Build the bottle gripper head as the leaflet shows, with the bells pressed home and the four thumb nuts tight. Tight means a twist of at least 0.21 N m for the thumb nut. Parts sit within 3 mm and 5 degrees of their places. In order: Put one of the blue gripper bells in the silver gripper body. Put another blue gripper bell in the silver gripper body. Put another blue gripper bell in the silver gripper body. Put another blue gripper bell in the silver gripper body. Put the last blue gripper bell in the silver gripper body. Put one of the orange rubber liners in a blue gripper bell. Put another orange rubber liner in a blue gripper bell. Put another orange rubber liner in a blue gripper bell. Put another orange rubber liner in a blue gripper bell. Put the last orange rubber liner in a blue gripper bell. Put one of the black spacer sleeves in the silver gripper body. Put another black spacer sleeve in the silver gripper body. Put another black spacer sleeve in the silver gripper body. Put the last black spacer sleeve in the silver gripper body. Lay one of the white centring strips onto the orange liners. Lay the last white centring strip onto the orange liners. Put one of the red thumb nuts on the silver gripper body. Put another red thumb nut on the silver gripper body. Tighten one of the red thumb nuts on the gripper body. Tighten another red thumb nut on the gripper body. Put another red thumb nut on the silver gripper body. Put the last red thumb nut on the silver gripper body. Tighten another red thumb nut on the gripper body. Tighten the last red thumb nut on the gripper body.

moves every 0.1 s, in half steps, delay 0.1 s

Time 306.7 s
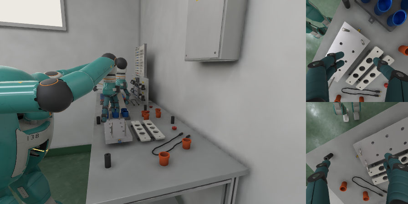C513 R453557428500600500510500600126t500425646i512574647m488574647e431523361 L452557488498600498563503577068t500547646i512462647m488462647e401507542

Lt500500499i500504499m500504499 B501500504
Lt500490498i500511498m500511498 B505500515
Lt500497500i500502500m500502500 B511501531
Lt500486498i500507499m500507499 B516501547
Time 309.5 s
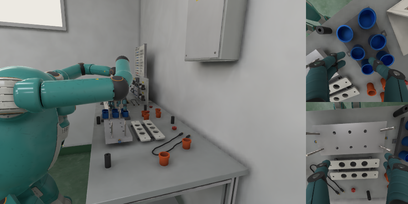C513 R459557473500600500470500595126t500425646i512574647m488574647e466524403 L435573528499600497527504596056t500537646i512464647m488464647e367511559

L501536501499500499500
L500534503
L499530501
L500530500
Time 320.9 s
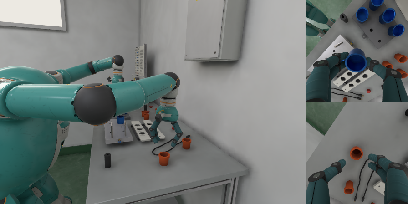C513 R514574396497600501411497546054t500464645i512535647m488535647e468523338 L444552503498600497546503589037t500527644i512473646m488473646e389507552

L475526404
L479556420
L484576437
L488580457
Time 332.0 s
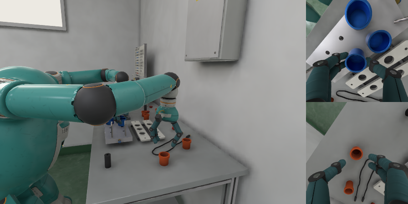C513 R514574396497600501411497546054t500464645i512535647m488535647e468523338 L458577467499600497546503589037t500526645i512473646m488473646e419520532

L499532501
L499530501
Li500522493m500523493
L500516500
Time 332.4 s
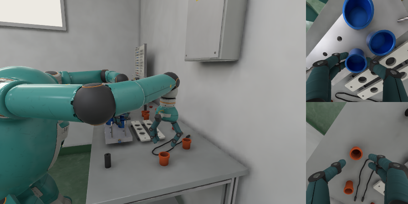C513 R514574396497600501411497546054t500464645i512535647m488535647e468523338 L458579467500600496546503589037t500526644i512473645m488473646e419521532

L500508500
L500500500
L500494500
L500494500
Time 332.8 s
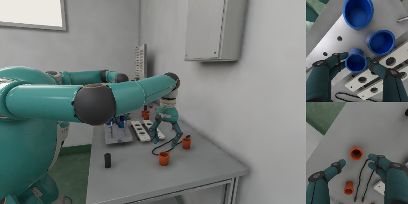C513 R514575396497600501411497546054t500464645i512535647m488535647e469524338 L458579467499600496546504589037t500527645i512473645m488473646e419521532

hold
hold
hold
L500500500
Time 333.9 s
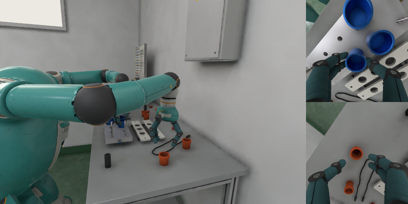C513 R514574396497600501411497546054t500464645i512535647m488535647e468523338 L458579467499600497546504589038t500527645i512472646m488472646e419521532

L499464501t500503500i500497500m500497500
L497440508t500499500i500501500m500501500
L490436531500498500500t500502500i500497500m500497500
L481442557500496500500t500506500i500495500m500495500
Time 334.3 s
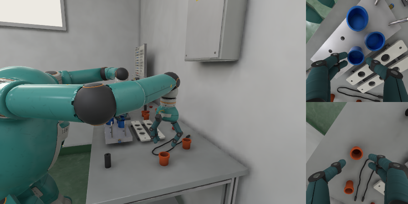C513 R514574396497600501411497546054t500464645i512535647m488535647e468523338 L458569468499600497545503589042t500529645i512470646m488470647e418517532

L473452578500494500500t500507500m500494500
L470460589501494501500i500496500
L466470597500494503500t500503500
L466478600499492501500
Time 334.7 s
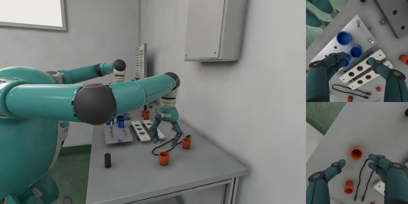C513 R514574396497600501411497546054t500464645i512535647m488535647e468523338 L450558488499600496541504591054t500536645i512465646m488465647e402511546

L465488601501492501500
L466498600501494501500
L466516600501492501500
L466530597500492500500
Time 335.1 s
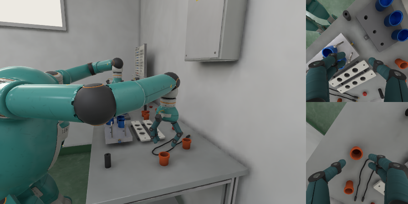C513 R514574396497600501411497546054t500464645i512535647m488535647e468523338 L443557508499600496536504593055t500537645i512465646m488464647e387510554

L466536597500494500500
L468538596501494501500
L468540596501494501500
L468540593501494499500
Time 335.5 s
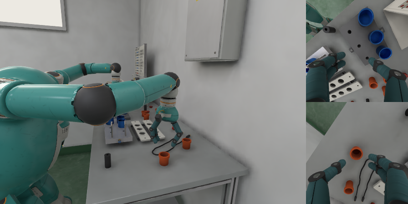C513 R514574396497600501411497546054t500464645i512535647m488535647e468523338 L436566529499600496532504595055t500537645i512465646m488464647e369511559

L472532579501494499500
L475526562501494501500
L488514535
L497504511
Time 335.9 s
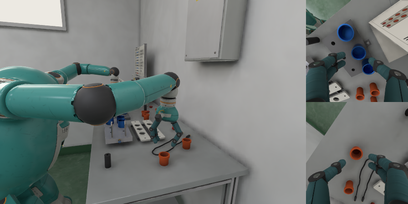C513 R514574396497600501411497546054t500464645i512535647m488535647e468523338 L429572545499600496527504596055t500537645i512465646m488464647e357510560

hold
hold
L503522497
L502544496
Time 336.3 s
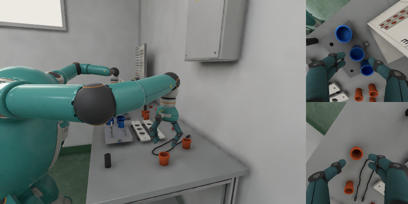C513 R514574396497600501411497546054t500464645i512535647m488535647e468523338 L430574545499600497527504596055t500537645i512465646m488464647e357511560

L500546497e505506503
L501534499e504502502
L501530499e504506502
L499532499t500496500i500504500m500504500e503510503
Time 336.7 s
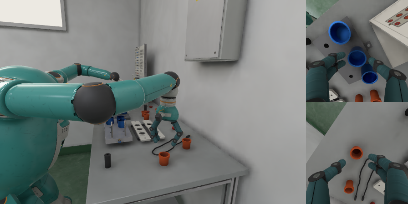C513 R514574396497600501411497546054t500464645i512535647m488535647e468523338 L430583545499600497527504596055t500537645i512465646m488464647e358513560

L500516500t500489500i500511500m500512500e500502503
L500504503499502499500t500495500i500504500m500504500
L500500500t500492499i500506499m500506499
L500500500500500500500t500483495i500513497m500513497
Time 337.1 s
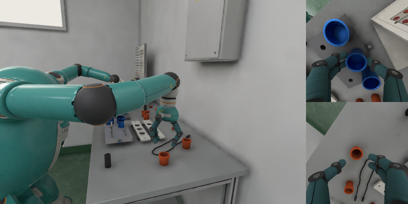C513 R514574396497600501411497546054t500464645i512535647m488535647e468523338 L430585545499600496528504596043t500530645i512470646m488471647e358513560

Lt500473490i500522494m500521494
L500500500t500473489i500523493m500522493
Lt500472489i500524493m500523493
Lt500472489
L500494500
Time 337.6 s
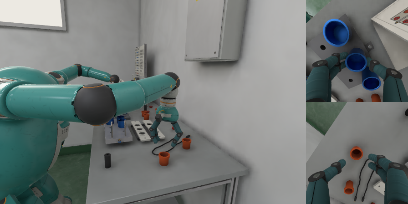C513 R514574396497600501411497546054t500464645i512535647m488535647e468523338 L430585545499600496528504596037t500527644i512472646m488473646e358513560

L500468497
L502440490
L505430469
L509434444500502500500
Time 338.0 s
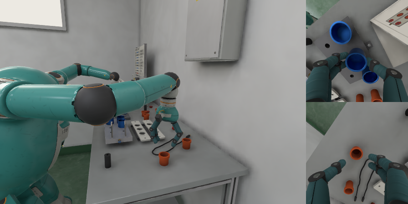C513 R514574396497600501411497546054t500464645i512535647m488535647e469523338 L430578544500600496528504596037t500527644i512472646m488474646e358511560

L511442423500506500500
L513448410500508500500
L515452406500506500500
L515452406500506500500
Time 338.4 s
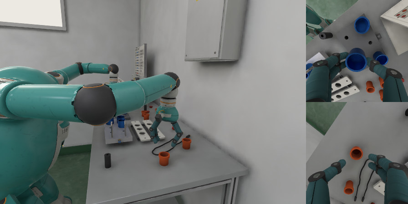C513 R514574396497600501411497546054t500464645i512535647m488535647e469523338 L432565528500600497532503595037t500527644i512472646m488474646e364510559

L514452404499506501500e569490484
L514454404499506501500e573484477
L515456403500506500500e577482472
L514462402500506500500
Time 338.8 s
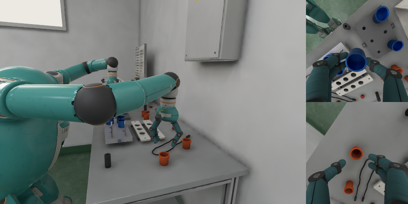C513 R514574396497600501411497546054t500464645i512535647m488535647e468523338 L436555507499600497536503593037t500527644i512472646m488474646e379508556

L514484402499506501500
L514508399499508501500
L514528402499508499500
L514538404499506499500
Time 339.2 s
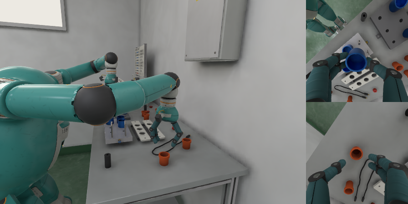C513 R514574396497600501411497546054t500464645i512535647m488535647e468523338 L440552483499600497541503591037t500527644i512472646m488474646e402507544

L512550409497506500500
L511560420
L507564445500504500500
L503558470
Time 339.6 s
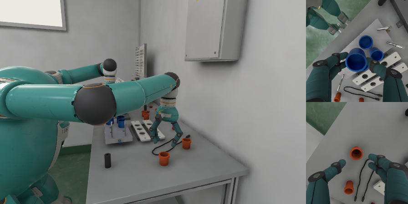C513 R514574396497600501411497546054t500464645i512535647m488535647e468523338 L442562466498600497544504590037t500527644i512472646m488474646e414511536

L501534489
L500512497
hold
hold
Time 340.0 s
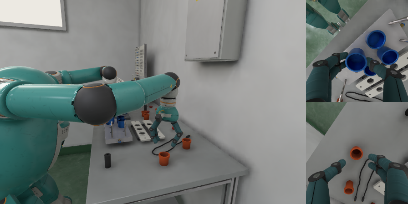C513 R514574396497600501411497546054t500464645i512535647m488535647e468523338 L443570462498600497545503589037t500527644i512472646m488474646e418515533

L500510503499500501500
L500522503498500504500
L501524501
L500518500
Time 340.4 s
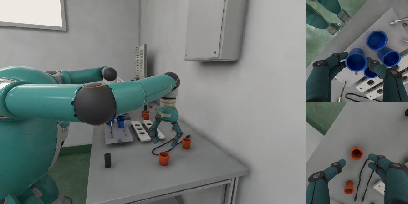C513 R514574396497600501411497546054t500464645i512535647m488535647e468523338 L443573462497600496545505589037t500527644i512472646m488474646e418517533

L500514500
L500514500e501500499
hold
hold
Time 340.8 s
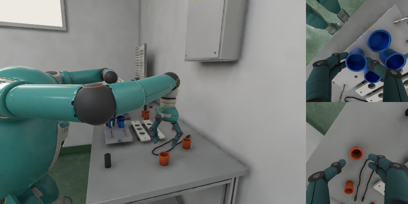C513 R514574396497600501411497546054t500464645i512535647m488535647e469523338 L443576462497600496545505589037t500527644i512472646m488474646e418518533

hold
hold
L497514500
L497524500
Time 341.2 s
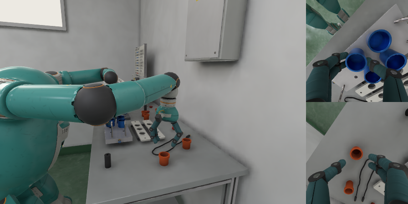C513 R514574396497600501411497546054t500464645i512535647m488535647e469523338 L443576462497600496545505589037t500527644i512472646m488474646e418518533

L499530499
L497532500
L497528500
hold
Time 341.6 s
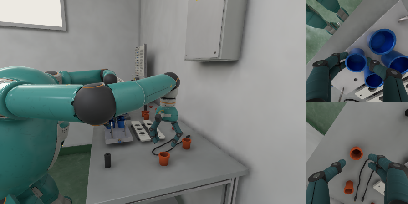C513 R514574396497600501411497546054t500464645i512535647m488535647e469523338 L443579462498600496545505589037t500527644i512472646m488474646e418520533

L497516500
L497508500
L499500501
L497494500
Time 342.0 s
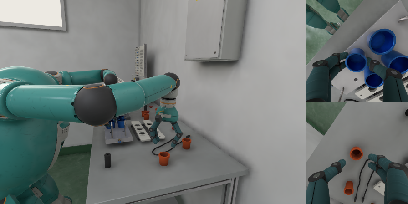C513 R514575396497600501411497546054t500464645i512535647m488535647e469524338 L443579462497600496545505589037t500527644i512472646m488474646e418520533

L497494500
hold
hold
hold
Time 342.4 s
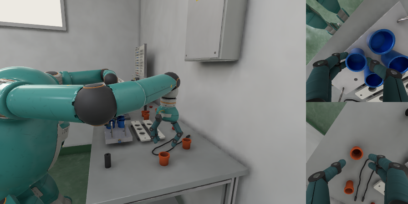C513 R514574396497600501411497546054t500464645i512535647m488535647e469523338 L443579462497600496545505589037t500527644i512472646m488474646e418520533

L500500500
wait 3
L499496501t500475491i500520494m500519494
L497496500500502500500t500489497i500509498m500508498
Lt500501500i500499500m500499500
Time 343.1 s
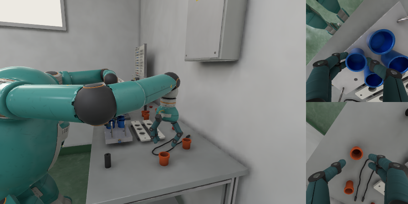C513 R514574396497600501411497546054t500464645i512535647m488535647e469523338 L443579462497600496545505589038t500528644i512472646m488474646e418520534

L500492500500500500500t500502500i500498500m500498500
L499466501t500502500i500497500m500497500
L497438508t500499500i500499500m500499500
L490434531t500503500i500497500m500497500
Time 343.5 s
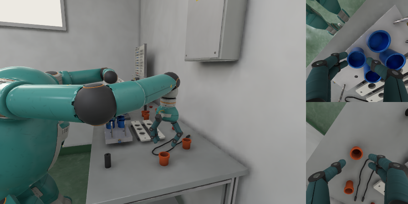C513 R514574396497600501411497546054t500464645i512535647m488535647e469523338 L443573462497600496546505589043t500530645i512470647m488471646e418518534

L481442554t500506500i500495500m500494500
L473452575m500494500
L468462590
L465472596t500502501i500498500
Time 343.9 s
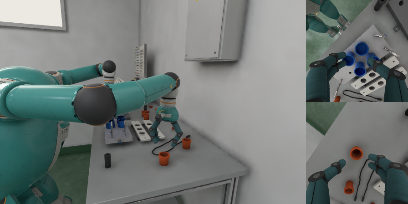C513 R514574396497600501411497546054t500464645i512535647m488535647e469523338 L438561475497600496546505589053t500535645i512465647m488466646e408511542

L464480597
L463492600m500499500
L465504601501500499500
L463518600
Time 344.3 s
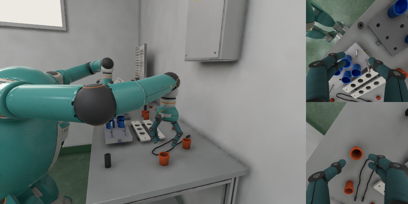C513 R514574396497600501411497546054t500464645i512535647m488535647e469523338 L429558497497600496546505589055t500537646i512464646m488465646e386509554

L464530597
L465534596
L465534596
L465536596
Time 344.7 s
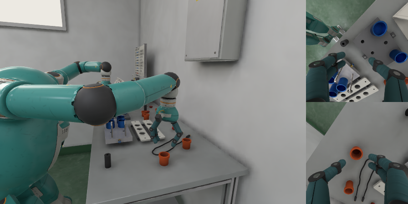C513 R514574396497600501411497546054t500464645i512535647m488535647e469523338 L421564518498600496546505589056t500537646i512464646m488464646e361508559

L467536592
L470530581
L475522562
L487514533
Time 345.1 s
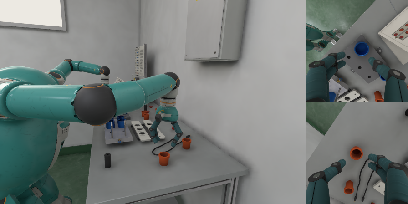C513 R514574396497600501411497546054t500464645i512535647m488535647e469523338 L414571537498600496546505589056t500537646i512464646m488464646e344505557

L497504511
hold
hold
L503522497
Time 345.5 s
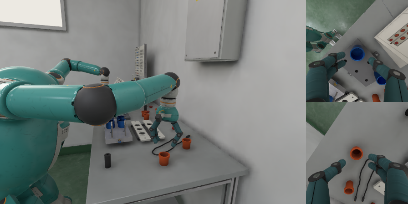C513 R514574396497600501411497546054t500464645i512535647m488535647e469523338 L413572540498600496546504589056t500537646i512464646m488464646e341504556

L503544497
L500546497
L500534500
L500530500
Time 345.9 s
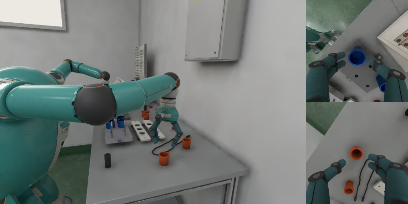C513 R514574396497600501411497546054t500464645i512535647m488535647e469523338 L413581540498600496546504589056t500537646i512464646m488464646e343506557

L500530500t500496500i500504500m500504500
L500518500t500488500i500512500m500512500
L500506500t500493499i500505500m500505500
Lt500498500
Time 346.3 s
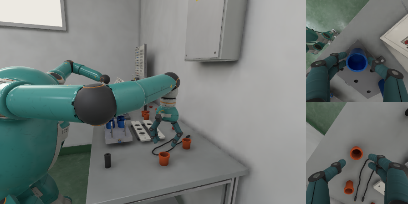C513 R514574396497600501411497546054t500464645i512535647m488535647e469523338 L413585540498600496546504589043t500530646i512470647m488471647e344507558

Lt500497499i500502500m500502500
Lt500485496i500511498m500511498
Lt500474491i500520495m500520495
Lt500470487i500524492m500523492
Lt500471488
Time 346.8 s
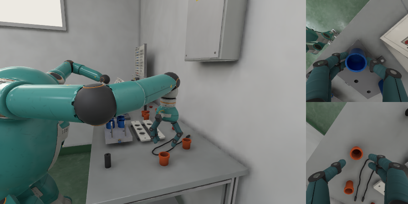C513 R514574396497600501411497546054t500464645i512535647m488535647e469523338 L413585540498600496546504589037t500527645i512472647m488473646e344507558

L500494500t500471488i500524492m500523492
L501466499
L506436492
L519428470
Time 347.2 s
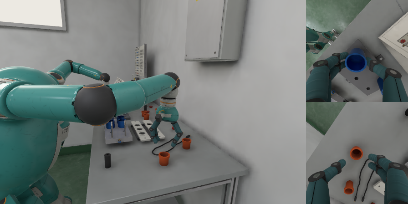C513 R514574396497600501411497546054t500464645i512535647m488535647e469523338 L414580539498600496546504589037t500526645i512472646m488473646e344506557

L530434446
L541444429e562510509
L545450419
L549450413
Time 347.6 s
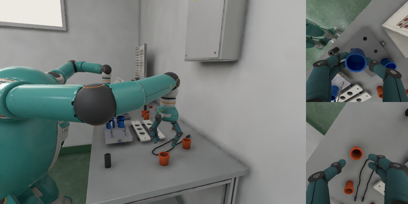C513 R514574396497600501411497546054t500464645i512535647m488535647e469523338 L422565524498600497546504589037t500526645i512472646m488473646e356507559

L547452412
L549452413
L547452412
L549460411e604486463
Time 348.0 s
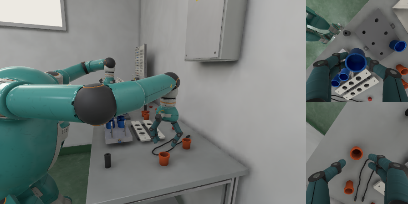C513 R514574396497600501411497546054t500464645i512535647m488535647e469523338 L431556508498600497546504589037t500526645i512472646m488473646e373509558

L550468409e602484455
L550490406
L552510405
L552520405
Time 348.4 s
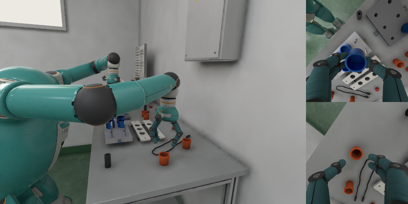C513 R514574396497600501411497546054t500464645i512535647m488535647e469523338 L443551487497600497546504589037t500526645i512472646m488473646e396507548

L552520405
L552522405
L550524406500500497500
L546536413
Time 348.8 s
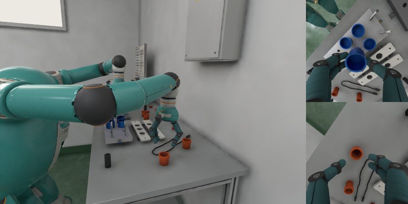C513 R514574396497600501411497546054t500464645i512535647m488535647e469523338 L455556467497600497546504589037t500526645i512472646m488473646e416509534

L540550424
L528560448
L516560473
L505538490
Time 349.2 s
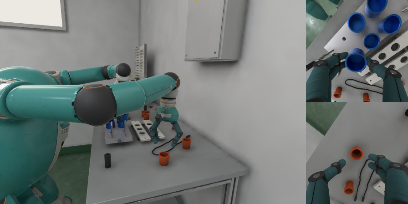C513 R514574396497600501411497546054t500464645i512535647m488535647e469524338 L463567452498600497546504589037t500526645i512472646m488473646e427514519

L501512499
hold
hold
L500512500500500503500
